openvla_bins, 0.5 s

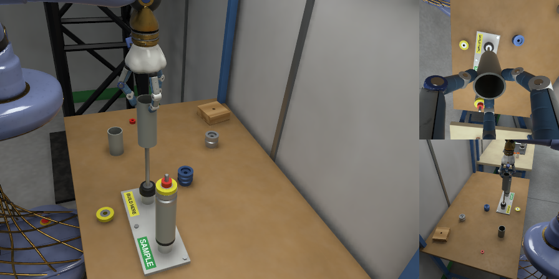R -154 -93 867, -9 81 58, 100 5 8, 43, tips 0 -30 146, 26 15 146, -25 15 146. Base. Camera 791, 9 -81 -58

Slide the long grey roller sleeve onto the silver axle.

120 201 180 128 128 129 52 128 128 128 128 128 128 128 128 128 128 128 128
